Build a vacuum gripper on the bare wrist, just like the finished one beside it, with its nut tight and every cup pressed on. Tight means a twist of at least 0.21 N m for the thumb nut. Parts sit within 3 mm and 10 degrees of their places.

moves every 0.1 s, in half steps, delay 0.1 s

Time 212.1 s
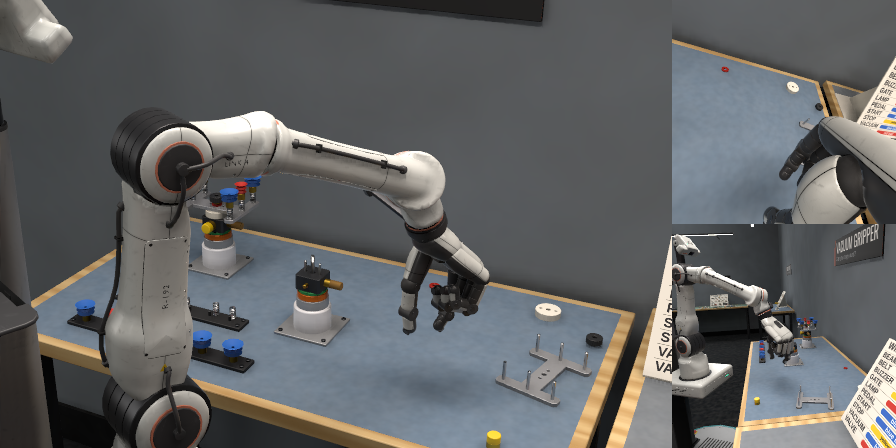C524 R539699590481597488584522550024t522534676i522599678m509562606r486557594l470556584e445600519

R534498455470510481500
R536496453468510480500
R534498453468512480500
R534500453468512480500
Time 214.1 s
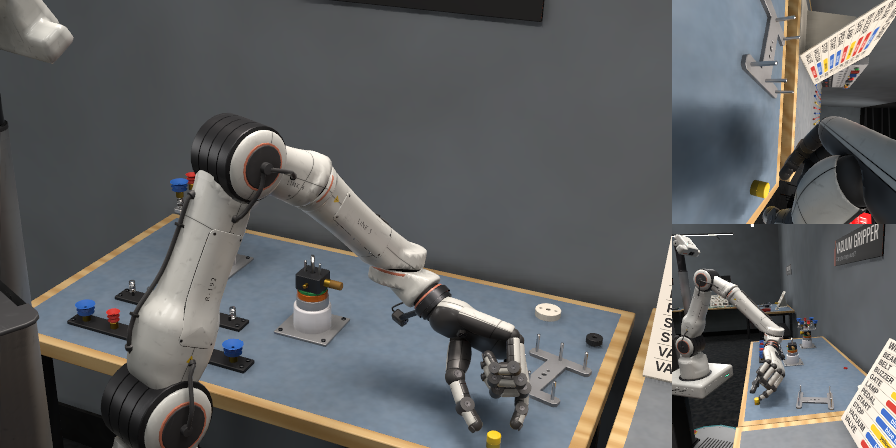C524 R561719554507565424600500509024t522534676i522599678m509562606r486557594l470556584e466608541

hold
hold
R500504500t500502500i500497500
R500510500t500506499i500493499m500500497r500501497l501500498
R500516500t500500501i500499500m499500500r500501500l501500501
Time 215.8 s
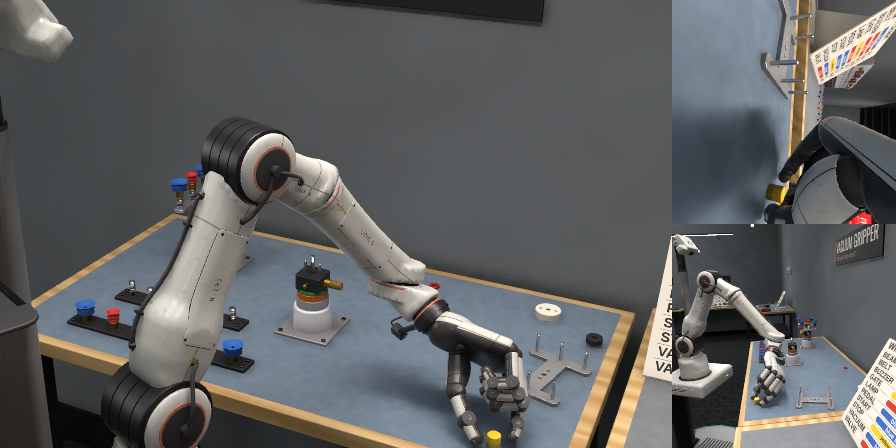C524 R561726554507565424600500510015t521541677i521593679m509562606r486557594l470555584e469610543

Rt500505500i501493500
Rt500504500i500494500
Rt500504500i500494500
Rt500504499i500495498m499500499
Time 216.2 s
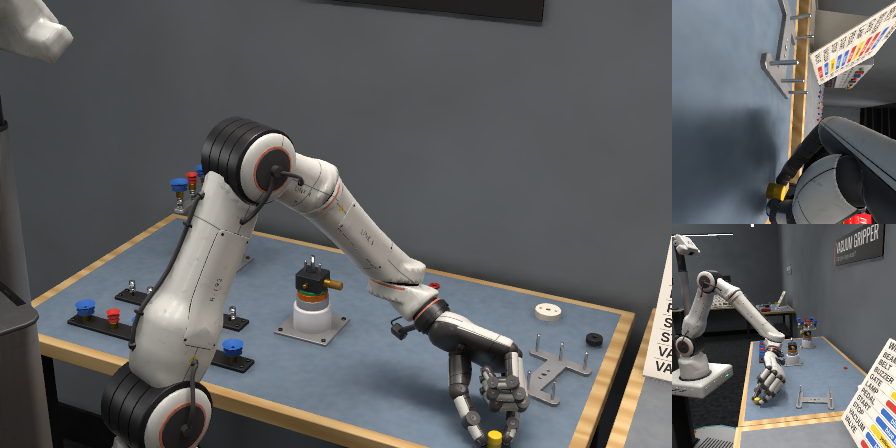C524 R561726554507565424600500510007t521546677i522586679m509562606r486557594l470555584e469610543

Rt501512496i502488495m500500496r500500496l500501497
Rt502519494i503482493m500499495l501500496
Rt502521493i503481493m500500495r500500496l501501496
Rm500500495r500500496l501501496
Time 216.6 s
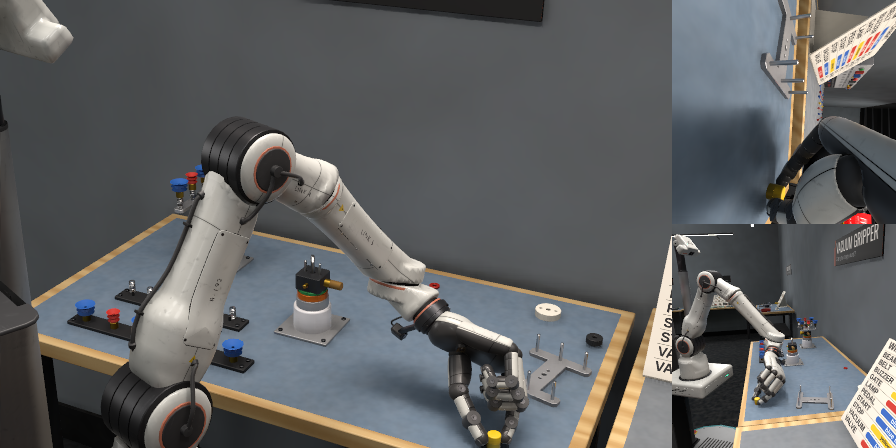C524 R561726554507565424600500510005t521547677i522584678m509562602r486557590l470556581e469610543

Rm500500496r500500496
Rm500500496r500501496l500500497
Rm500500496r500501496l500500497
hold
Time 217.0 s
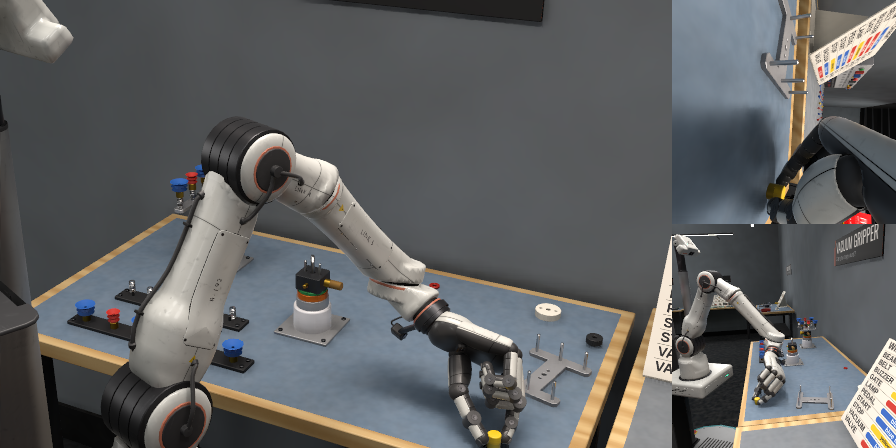C524 R561726554507565424600500510005t521547676i522584678m509562596r486558585l470557577e469610543

Rm500500496r500501496l500501497
hold
Rm500500496r499501497l500501498
hold
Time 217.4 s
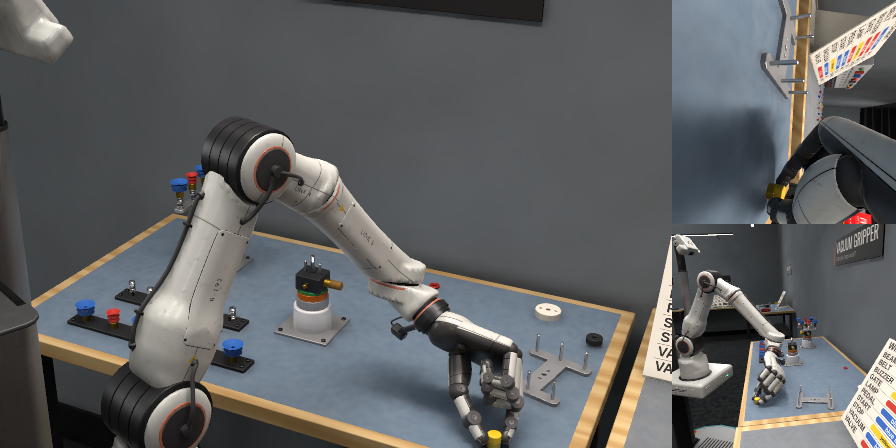C524 R561726554507565424600500510005t521547676i522584678m509563592r486559581l470558574e469610543

Rm500501497r499502498l500501499
R500496500
R498490500
R498484498
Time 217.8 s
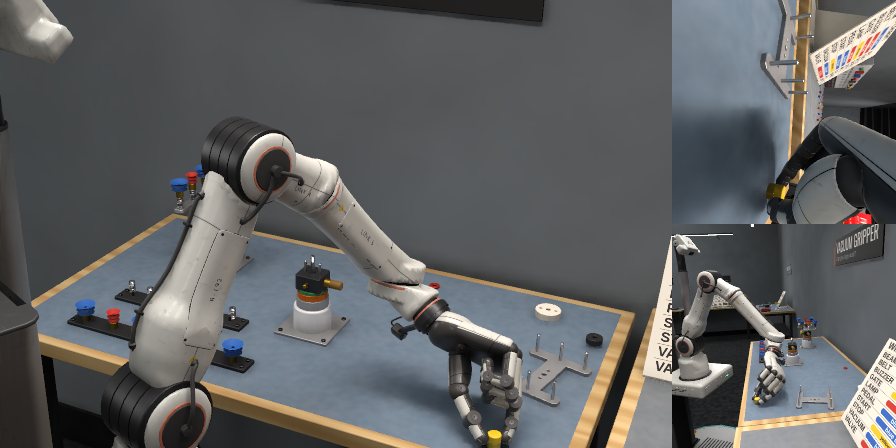C524 R561725554507565424600500510005t521547676i522584678m509564589r485560580l469559572e468610543

R496478499
R490468502508504499500
R481456506516506497500
R474444511524506496500
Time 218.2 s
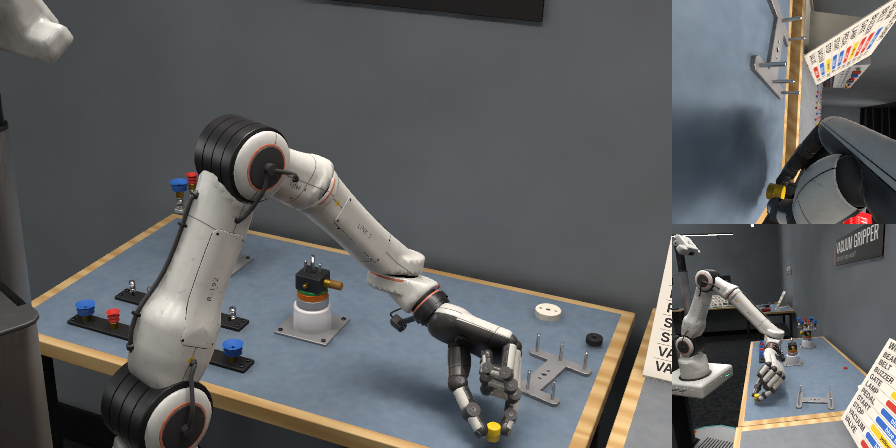C524 R560720555507568427600499508005t521547676i522584678m509564589r485560580l469559572e463607539

R468438516526508495500
R467438518526508495500
R465444521528508495500
R456452525530510496500
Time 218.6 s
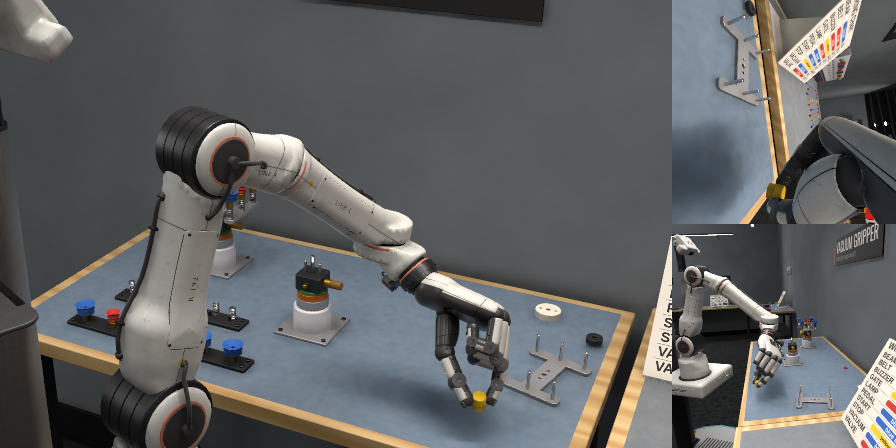C524 R553708560507580440600493503005t521547676i522584678m509564589r485560580l469559572e452602528

R447464530532510496500
R440478540534510496500
R435490545534510496500
R434494547534510496500
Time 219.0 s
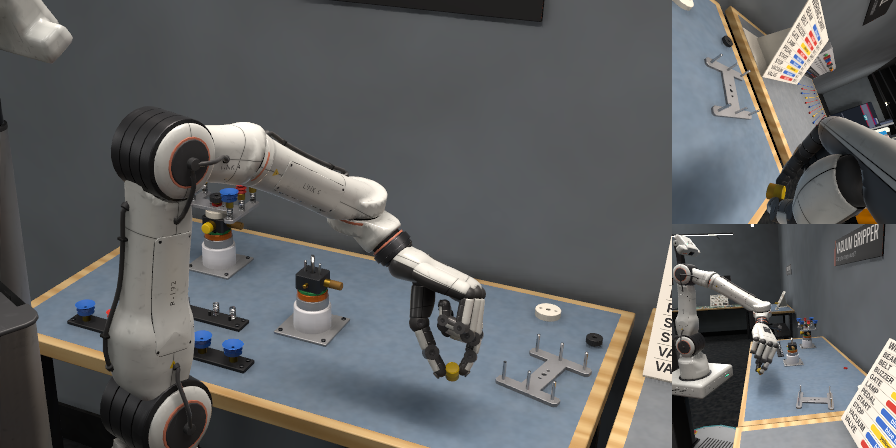C524 R543702567508591459599489495005t521547676i522584678m509564589r485560580l469559572e443600521

R433494545534512496500
R433494545534512496500
R434498547536510497500
R436500549536508497500
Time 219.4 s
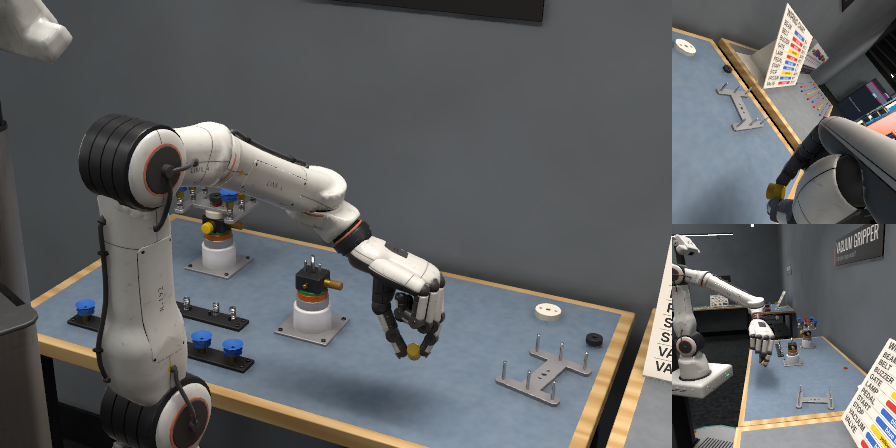C524 R527701580511598485598486483005t521547676i522584678m509564589r485560580l469559572e435600510

R436502547536510495500
R436500547534510496500
R436500547534508498500
R430502550536508497500
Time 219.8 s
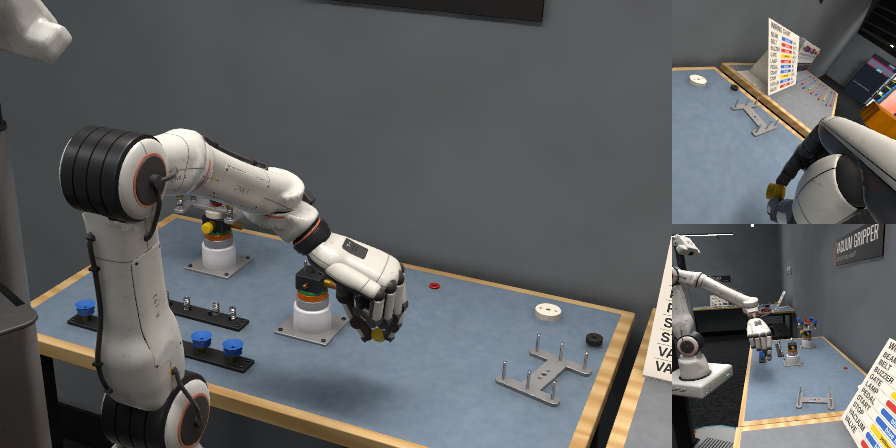C524 R513701592516598510595487473005t521547676i522584678m509564589r485560580l469559572e433601502

R428504548536510497500
R428502548534510496500
R430500550534508496500
R430502552534508498500
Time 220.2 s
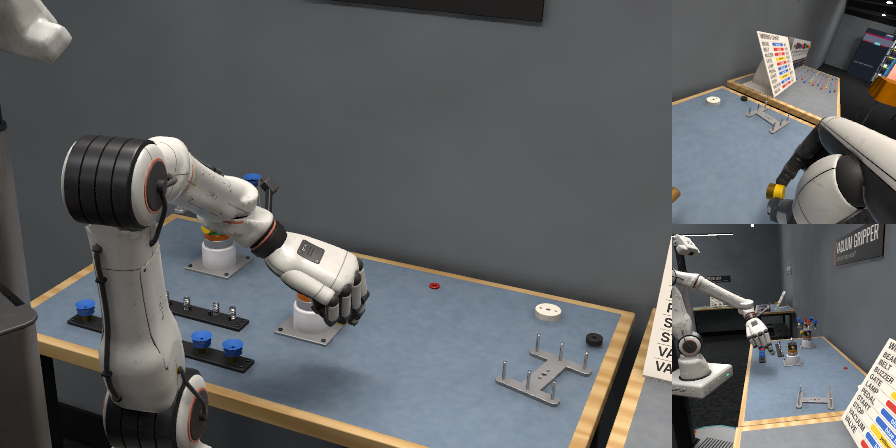C524 R498701604523592533592491463005t521547676i522584678m509564589r485560580l469559572e436601500

R432504551534508498500
R440506550532506496500
R450508546526504497500
R469510538516502501500
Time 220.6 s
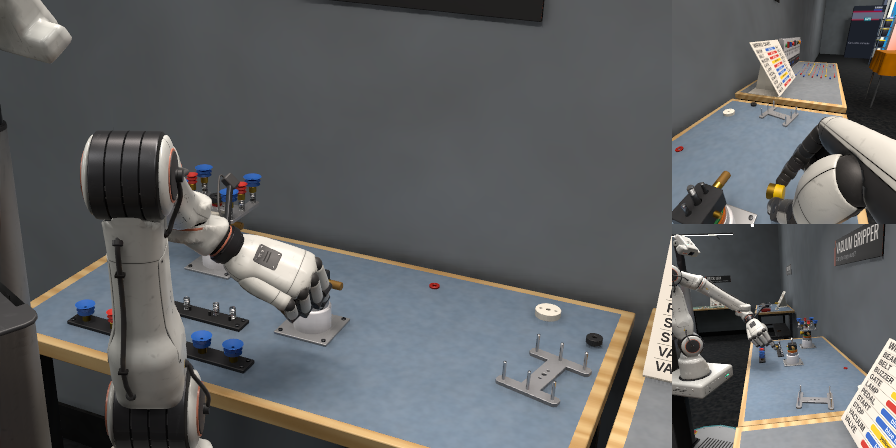C524 R484701616529580553590496456005t521547676i522584678m509564589r485560580l469559572e439600507

R485508529508500500500
R497506525504500501500
R500506524504500501500
R502508524504500501500
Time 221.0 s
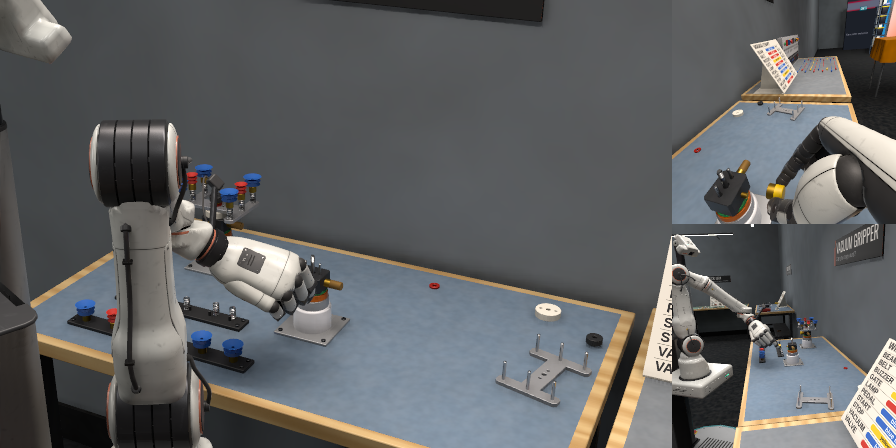C524 R481702623530576557589499454005t521547676i522584678m509564589r485560580l469559572e438600514

R504508524504500499500
R504506520
R501502514502500500500
R499500506t503520493i503482494r500501499
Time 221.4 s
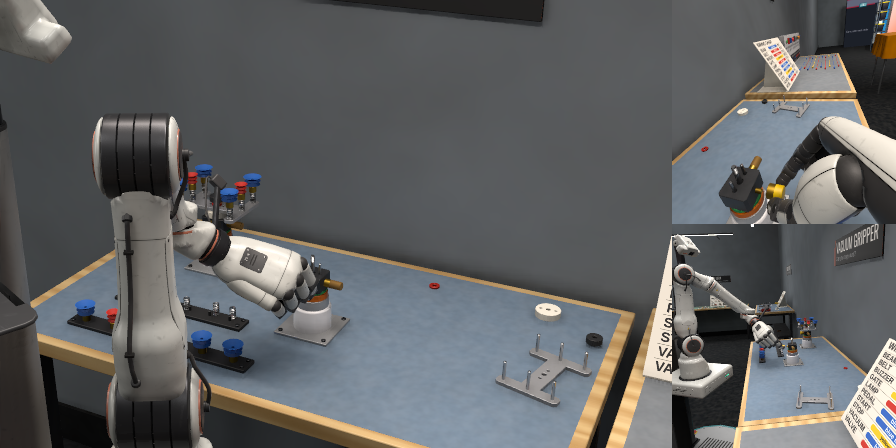C524 R482704628531575558589500454005t521547676i522584678m509564589r485560580l469559572e438600519

hold
hold
hold
hold
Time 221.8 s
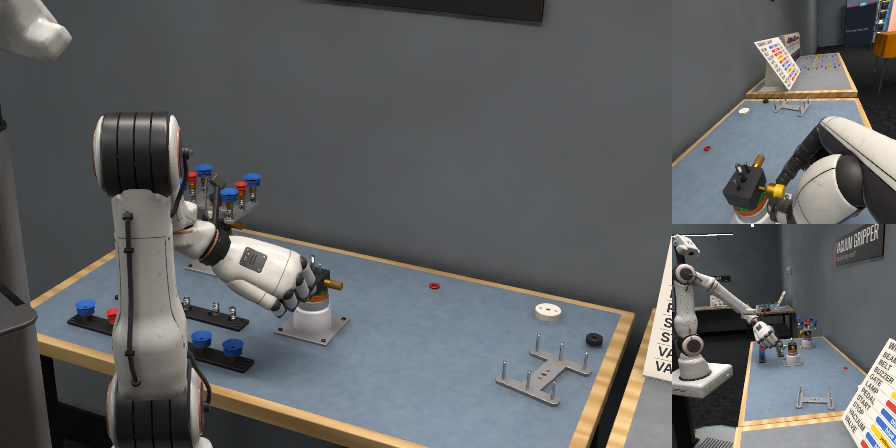C524 R482704629531575559589500454005t521548676i522584678m509564589r486561579l469559572e438600519

R504498497
hold
hold
hold
R502500502
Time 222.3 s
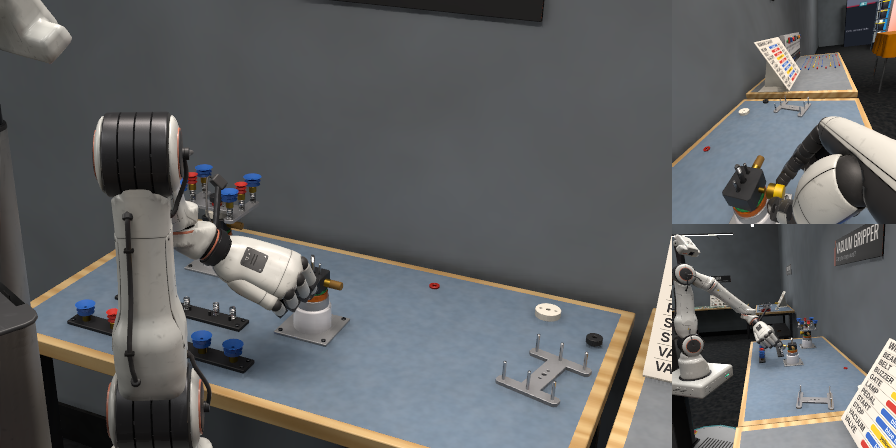C524 R482704629531575559589500454005t521548676i522584678m509564589r486561579l469559572e438600519

R503500504502500500500
hold
R500500500
R500500500
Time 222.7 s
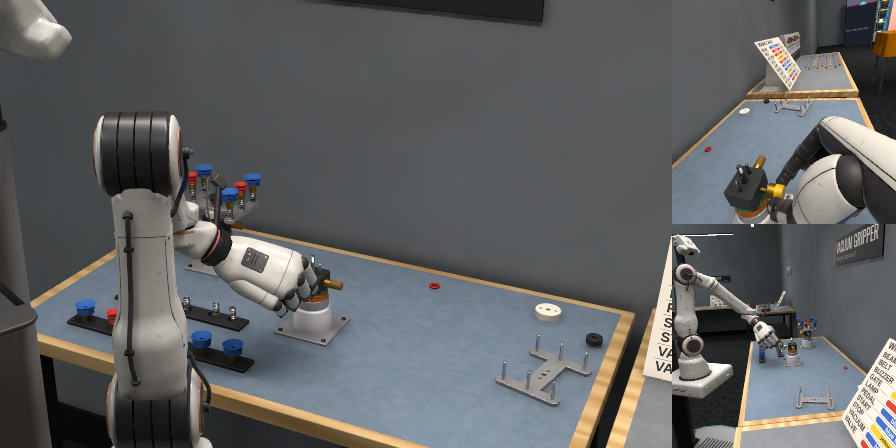C524 R482704630531574559589500454005t521548676i522584678m509564589r486561579l469559572e438600520

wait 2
Rt503521493i503480493
R502500500t504522493i504479493
R502498500
R502496502502500500500
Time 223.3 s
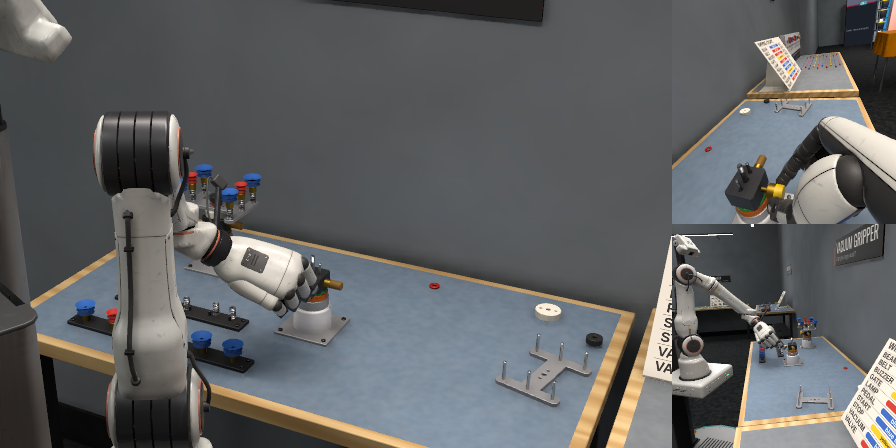C524 R482704630531574559589500454005t522548676i523584678m509564589r486561579l469559572e438600520

hold
R502498502
hold
R502498502
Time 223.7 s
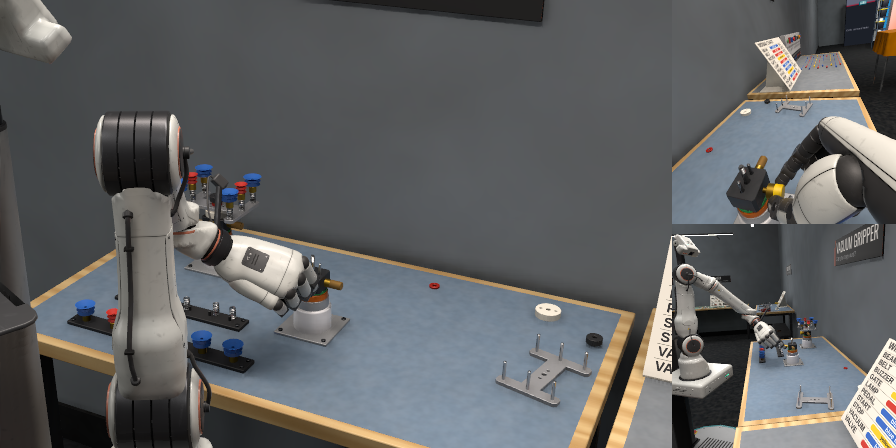C524 R482704631531574560589500454002t522550676i524583678m509564589r485561579l470559572e438600521

R502498502
R502500502
R502500502
R502498502
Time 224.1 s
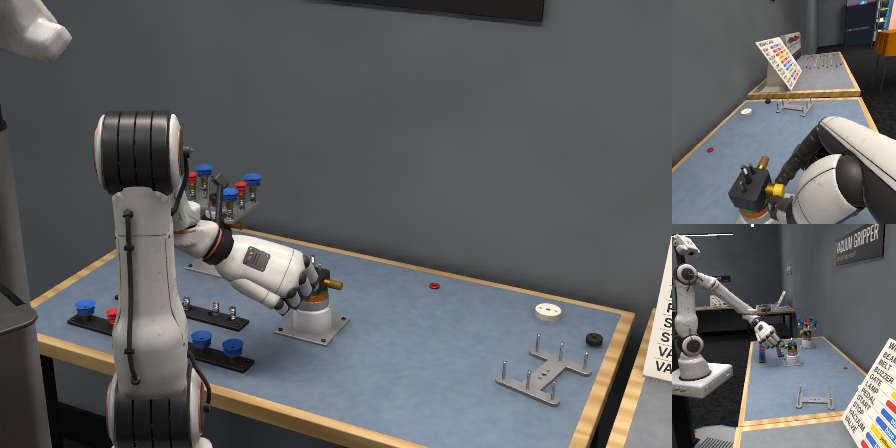C524 R483704631531574560589500454002t522550676i524583678m509564589r485561579l470559572e438600521

R502498502
R502498502
R502498502
R502498502
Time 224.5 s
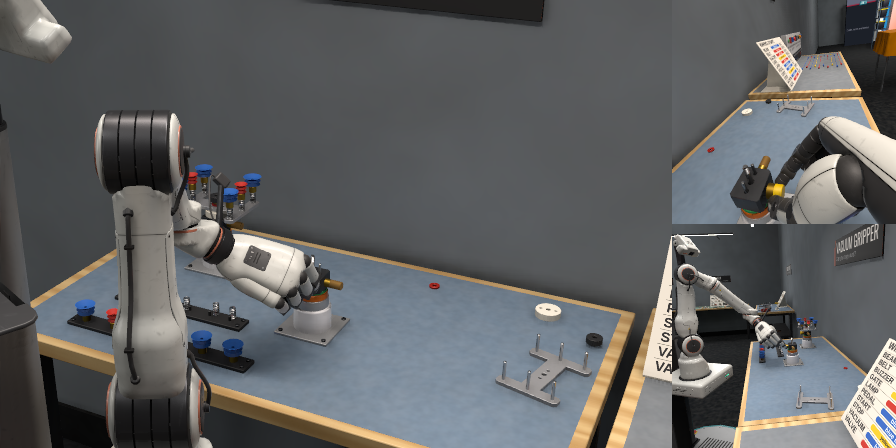C524 R483704632531574560589500454001t522550675i524582678m509564589r485561579l470559572e438600522

R504498501t501519494i502479492
R504498501
hold
hold
R502498502
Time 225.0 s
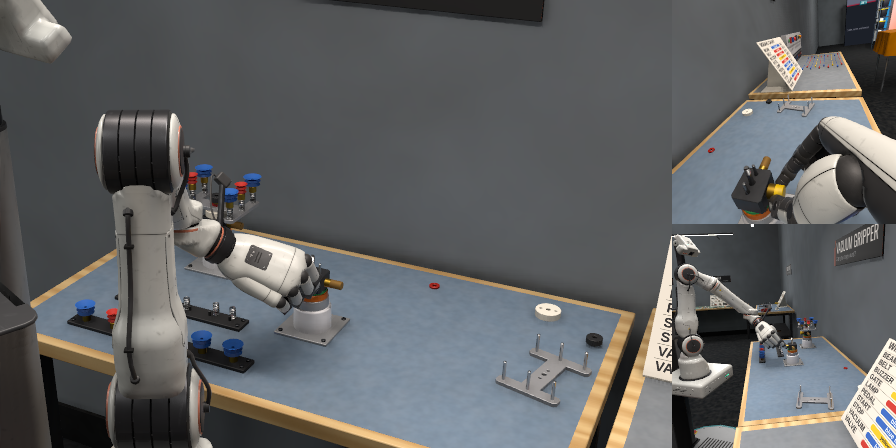C524 R484704632531574560589500454000t521551675i523581678m509563589r485561579l470559572e438600522

hold
R503500504
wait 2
R502500502
R500500498t503516495i503483494
R499500496t503515495i503484494
R499500496t502514496i503485495
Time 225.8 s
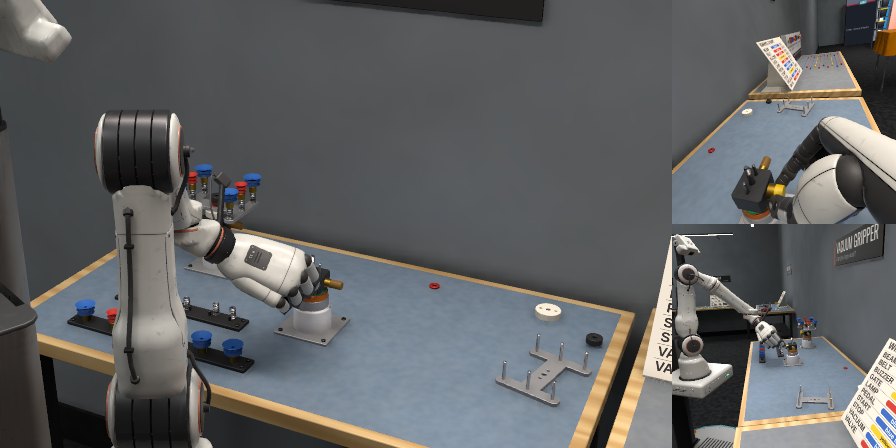C524 R483704632531574560589500454000t521551675i523581678m509563589r485561579l470559572e438600522

R499500494t501513496
R501498494i502486495
R501498494
Rt501513496
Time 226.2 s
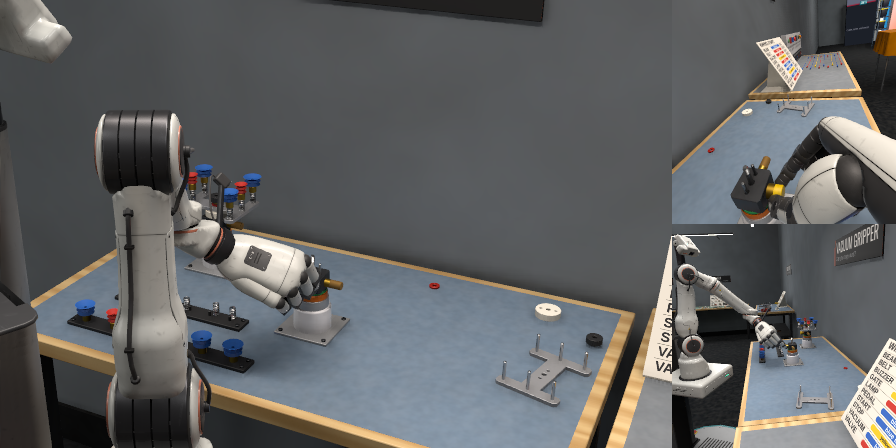C524 R483704632531574560589500454001t522550676i523581678m509563589r485561579l470559572e438600522

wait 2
Rt500506498i501493498
Rt499500500i500500501
Rt500499500i500501500
Rt500499500i500501500
Rt500499500i500502499
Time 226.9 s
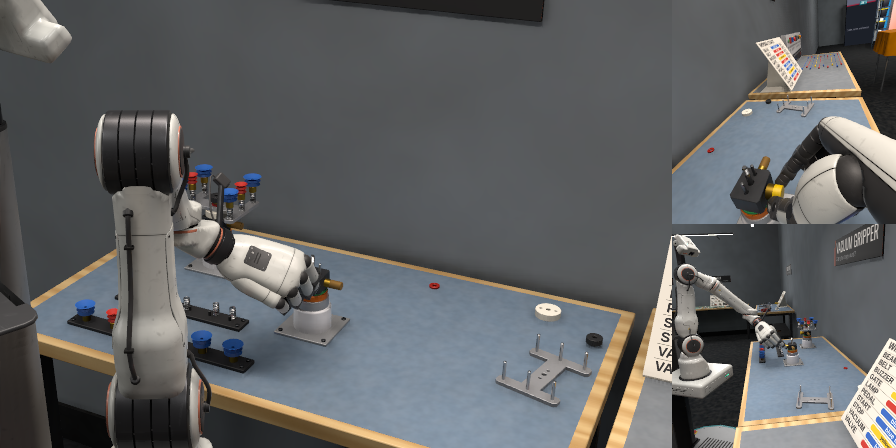C524 R483704632531574560589500454004t522548676i523583678m509564589r485561579l470559572e438600521

Rt500498500i500503500
Rt500491500i499510500m500499506r500498505l500500503
Rt500487500i499513500l500498504
Rt500490500m500499511r500497511l500498506
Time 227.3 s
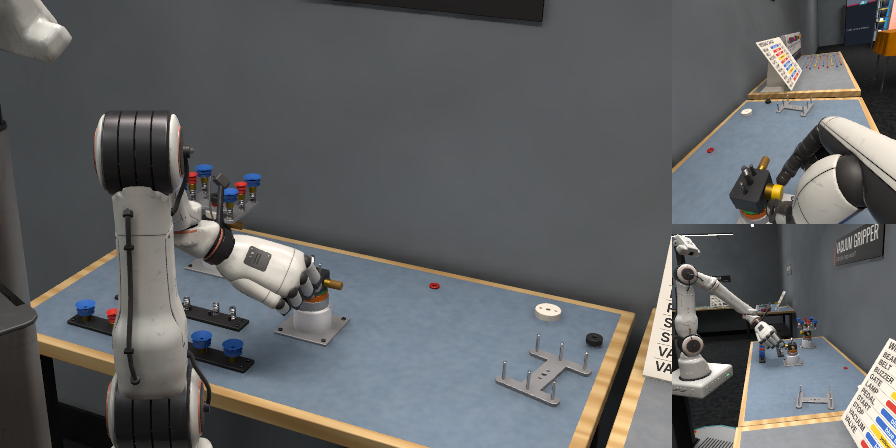C524 R483704631531574560589500454016t522540676i522592678m509562594r486559583l470558575e438600521

Ri499505500r500498509l500498507
Ri499502500m499500508r500499508l500499507
Rm499500503l500499505
Rm500500503r500500502
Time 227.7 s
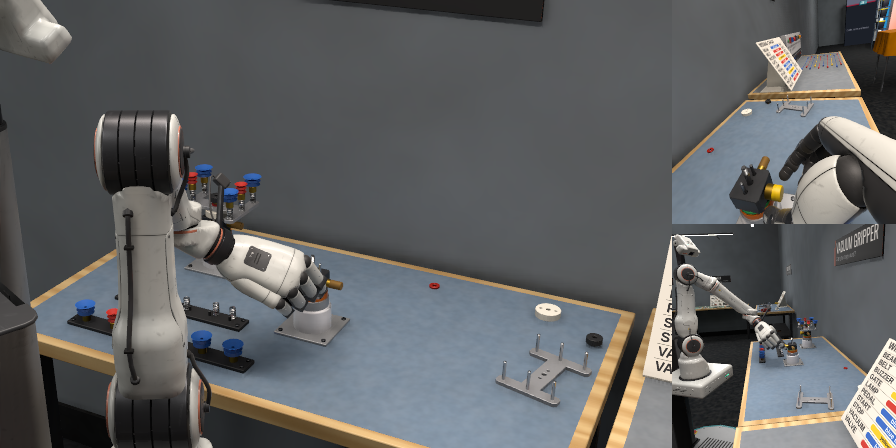C524 R483704631531574560589500454024t522535676i521599678m509562603r486557593l470556584e438600521

Rm500500503
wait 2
R499494494
R496486489
R493478483
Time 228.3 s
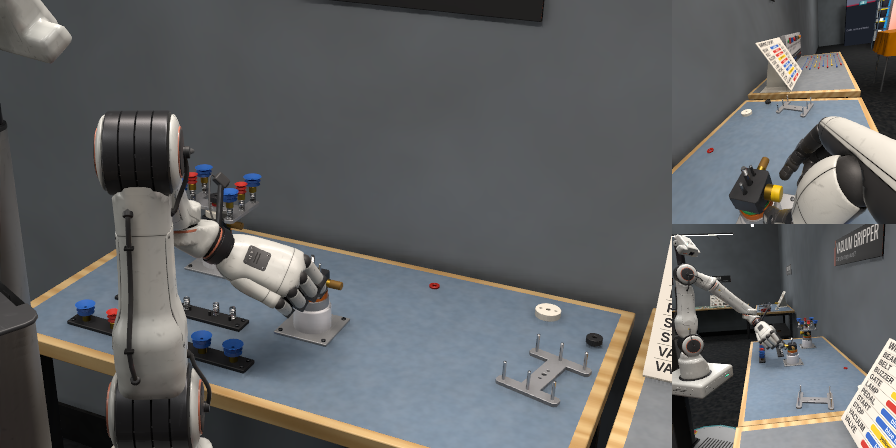C524 R483703630531574560589500454024t522535676i521599678m509561605r486557593l470556584e438600520

R492474481
R494470481
R501470482498498500500
R509470482492488500500
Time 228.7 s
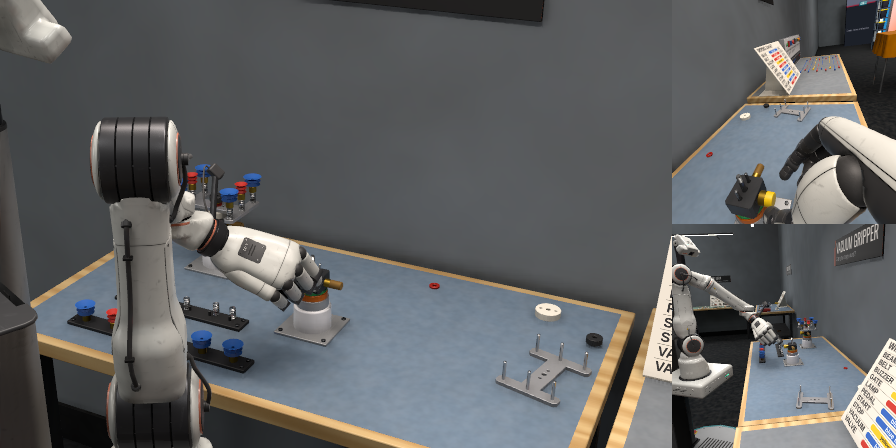C524 R481697627531574560589500455024t522535676i521599678m509561605r486557593l470556584e439600512

R517468485486478499500
R524468487481474497500
R526468489481474497500
R527466491483474497500
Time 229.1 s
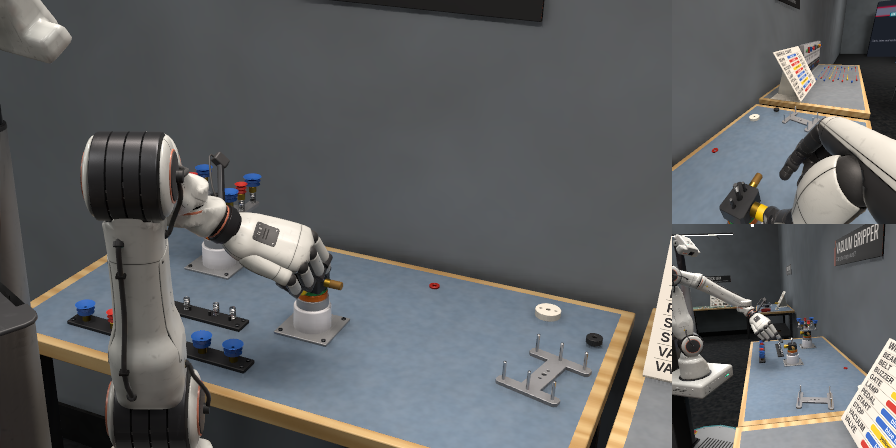C524 R485691624521581555596494472024t522535676i521599678m509561605r486557593l470556584e438601500

R526464489483476497500
R524466489483476497500
R522470490483476497500
R519476492487480496500
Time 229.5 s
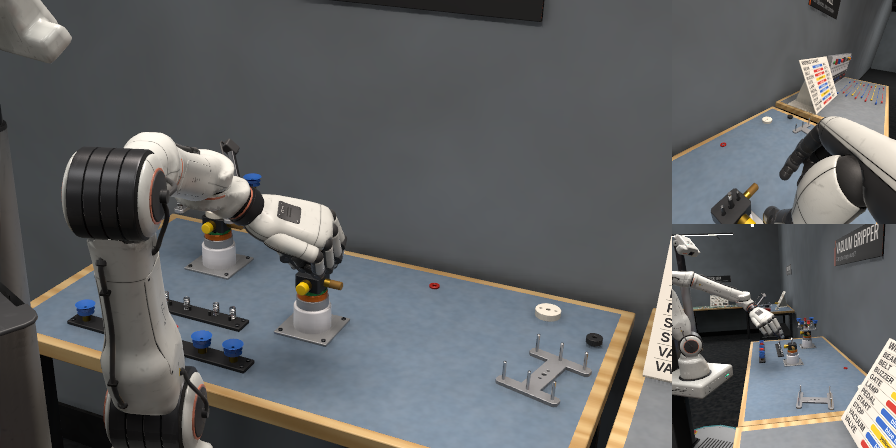C524 R490684621512588546599490492024t522535676i521599678m509561605r486557593l470556584e435603492

R515482493491486498500
R507488495496494499500
hold
R500500500
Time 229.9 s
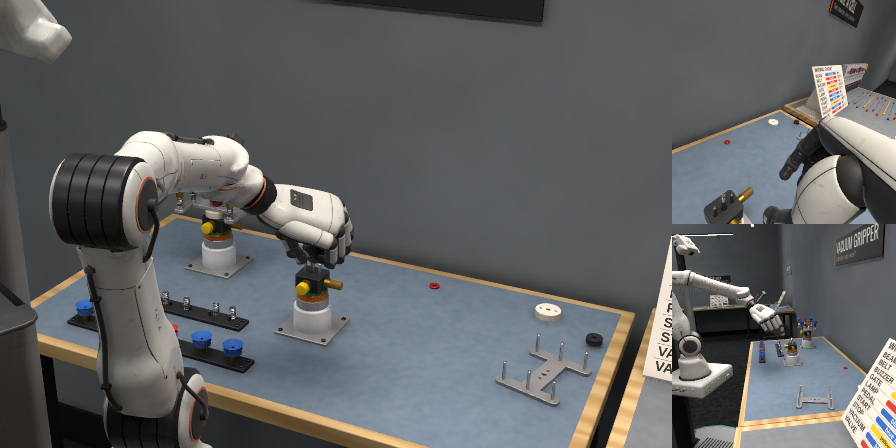C524 R492681620510590543599489499024t522535676i521599678m509561605r486557593l470556584e434603490

hold
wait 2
Rt499499501i500502501m500500501
Rt499488503i500514503m499501516
Rt500474503i502529502m498513544
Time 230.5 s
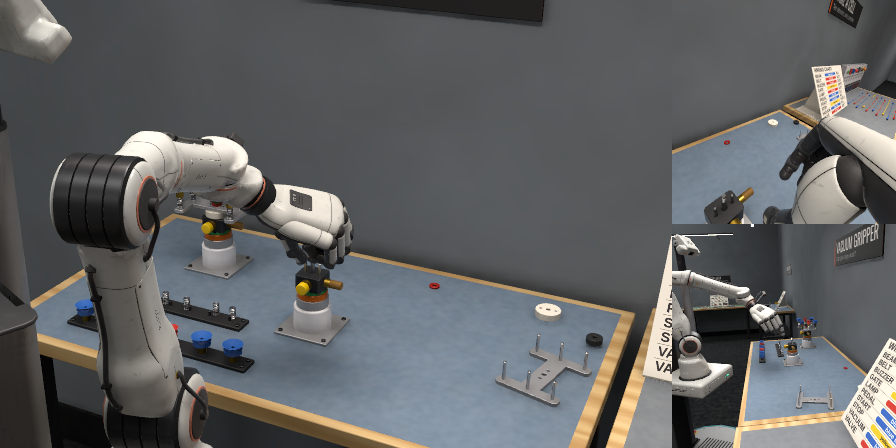C524 R492682621510590543599489499026t521534677i521601679m509561606r486557593l470556584e434603491

Rt500460500i507535500m497554565
Rt501468498i507533497m500582552
Rt500476496i509519497m502570524
Ri506510498m503536503
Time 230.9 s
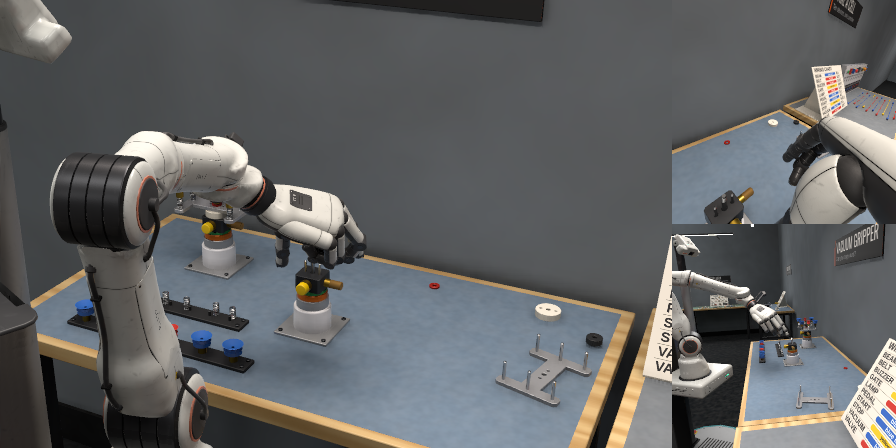C524 R492682621510590543599489499122t521492678i528643678m507628678r486557593l470556584e434603491

Rm502511499
hold
R514500501498496500500t500502501i501499501m500499500
R536504509496492499500
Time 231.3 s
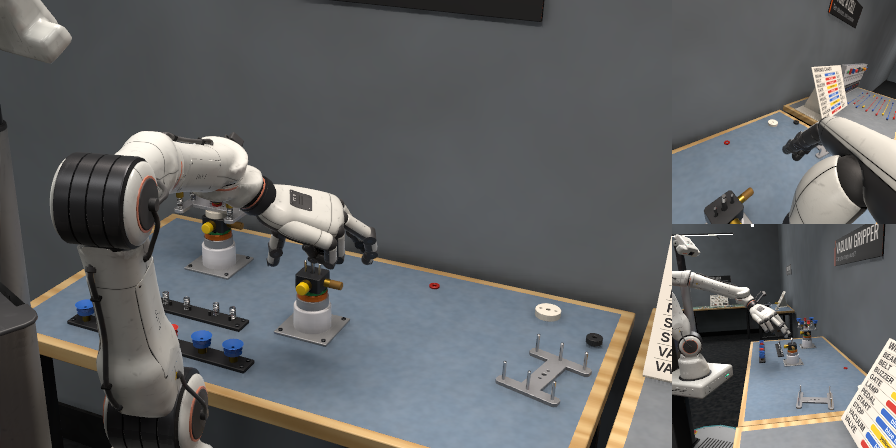C524 R492682621510590543599489499136t521484675i533647678m509649678r486557593l470556584e433603491

R561512519492488500500t500507502i500495501m500495500
R582518525487482498500t500506501i500496500m500495500
R597520531485478497500t500505501i500495500m500491500
R602518532485478497500t500503500i500496500m500495500
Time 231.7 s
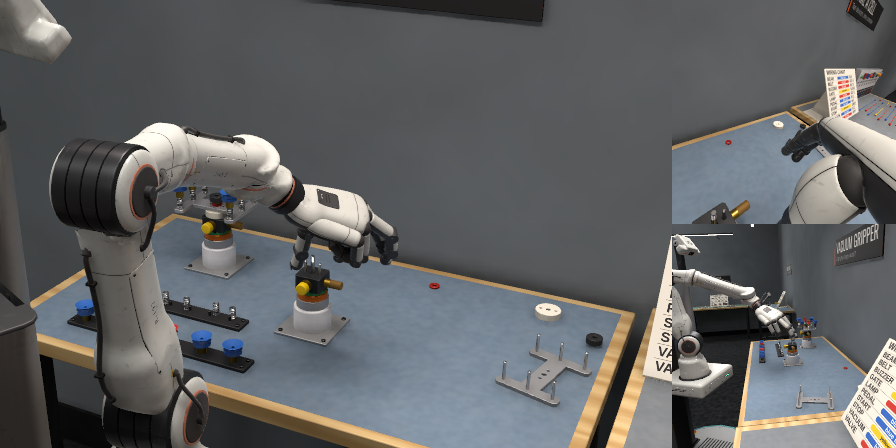C524 R503685624506592538599490510132t521490677i534642678m509644678r486557593l470556584e433601500

R602518534485480497500t500507500i500492500m500492500
R604520531487480494500t500508500i500495500m500495500
R604522531487478494500i500492500m500491500
R603524529487478494500t500505499i500496500m500495500
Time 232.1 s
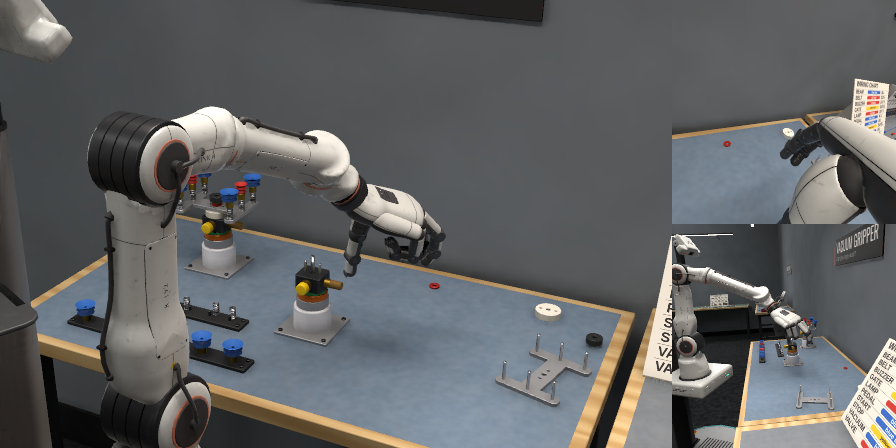C524 R528690632501597525595492530113t521500678i534634678m509634678r486557593l470556584e444600522

R605524529487478494500t500509499i500491500m500492500
R601522530487478496500t500510500i500490500m500495500
R600520532489480496500t500510500i500489500m500491500
R598520536489480494500t500499500i500501500m500499500
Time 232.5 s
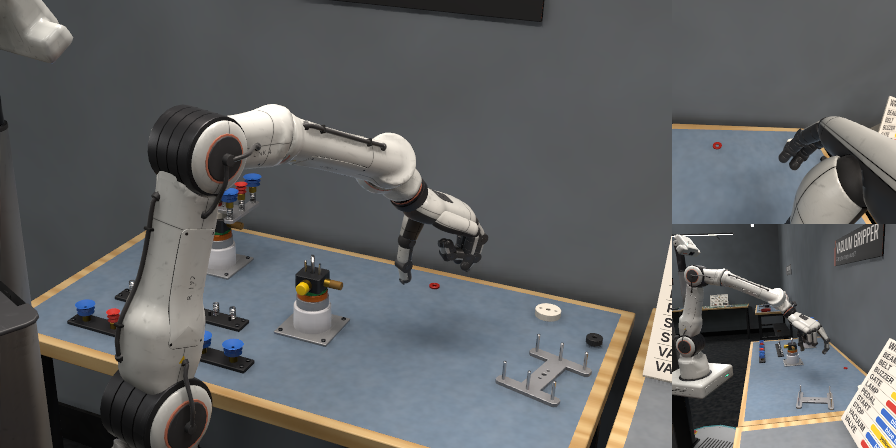C524 R550696639498599514588495547093t521509677i534622678m509625678r486557593l470556584e460606538

R594524537489480494500t500504500i500500499m500497500r500500499
R590528534489482496500t500500499i500498500m500498500r500500501
R585532529493486495500t500507500i500490500m500491500
R578530526497492496500t500504500i500494500m500495500r500500501
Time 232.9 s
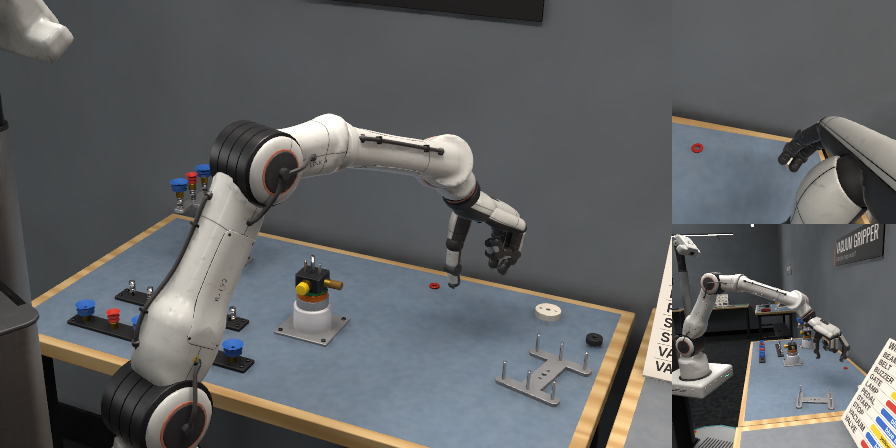C524 R567701645498600504581499559087t521513677i534621678m509622678r486557593l470556584e473614548

R572530523t500505500i500495500m500495500
R569530520501498496500t500504500i500498500m500496500
R568534518t500504500i500498500
R565534518500498498500t500504500i500497500r500500499
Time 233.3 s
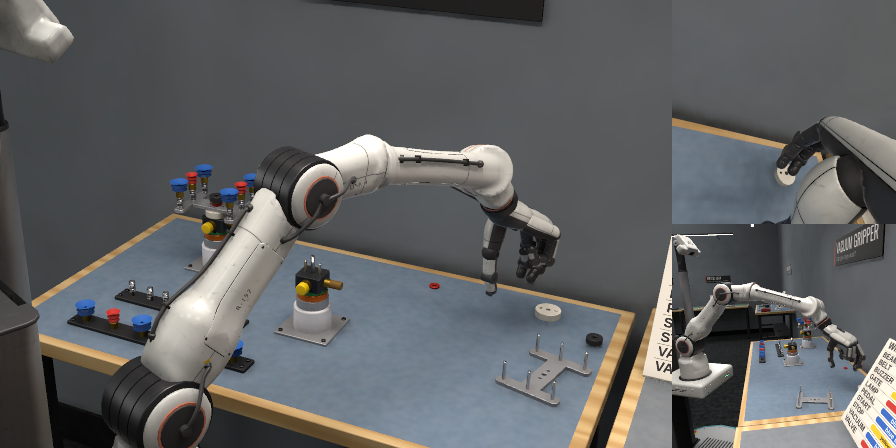C524 R584708650498600501578500562074t521518676i533613678m509614678r486557594l470556584e486627557

R565536518500496498500t500501500i500499500
R565534520
R556530518502498498500i500501500
R541520513r500500501
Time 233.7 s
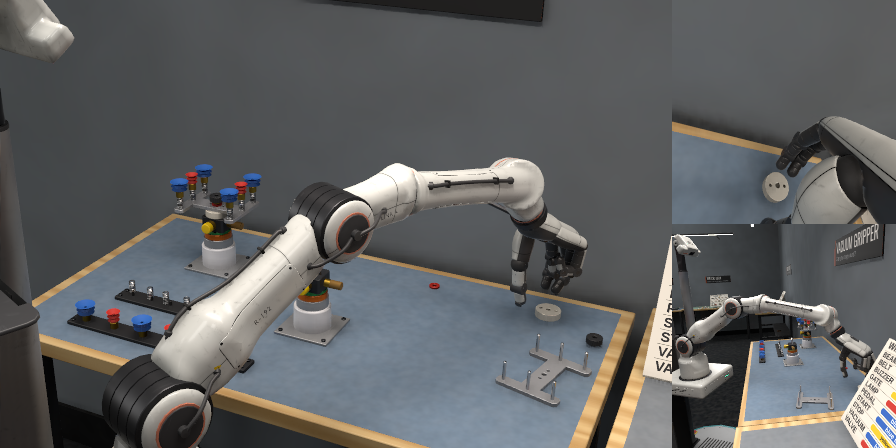C524 R598716655499600500577501564070t521521677i533611678m509612678r486557593l470556584e497643563

R526510507
R511502504
R502500500500500498500
hold
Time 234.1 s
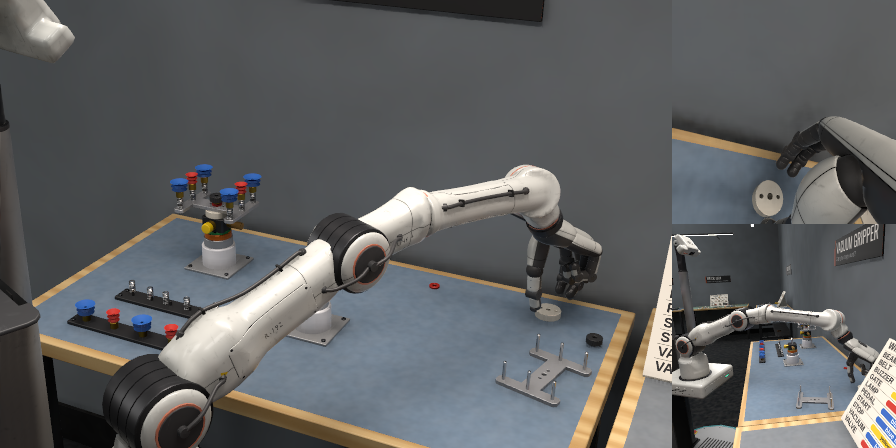C524 R605719657499600500576501564070t521520677i533612678m509612678r486557594l470556584e502655566

hold
R498500500t500501500i500499500m500499500
R498506500t500503500i500498500m500497500
R498512498t500504500m500498500r500500499
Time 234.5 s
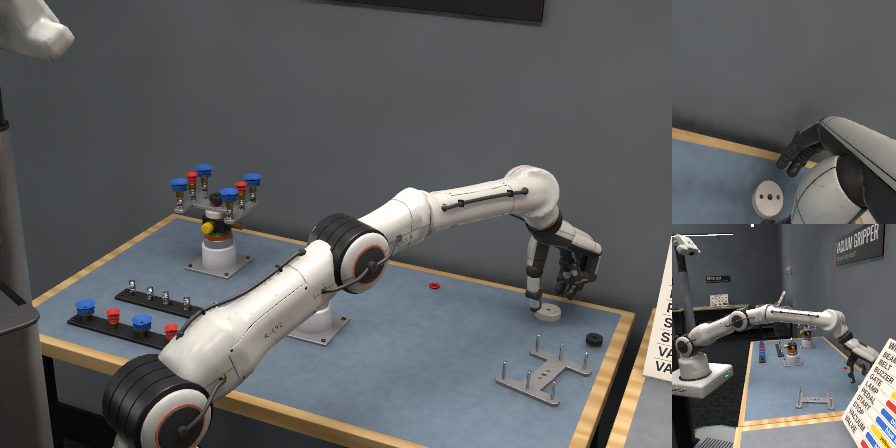C524 R605720657500600500576500565069t521521677i533611678m509611678r486557594l470556584e502655566

R498518498t500502500i500498500m500498500
R498516500t500502500m500498500
R500514500t500507499i500496500m500496499r500500497l500500498
R500512498t499500500i500499500m500500499r500500501l500500501
